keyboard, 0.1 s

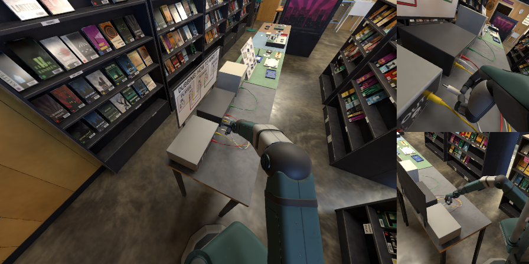R 190 697 554, -31 95 8, 45 7 89, 0, tips 18 36 106, 19 51 108, 6 45 63. Base. Head 57 51. Camera 750, 0 78 62, 100 0 0

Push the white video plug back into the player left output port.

> a3 s6
